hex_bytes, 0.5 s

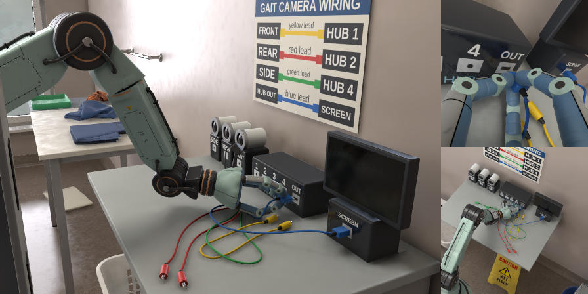R 135 376 858, 98 17 -7, -7 5 -100, 6, tips 0 -9 144, 10 4 145, -12 5 145. Base. Camera 427, 0 29 96, 100 0 0

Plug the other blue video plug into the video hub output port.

7DE7F881B8617FF7ABFFF800800800800800800800800800800800800
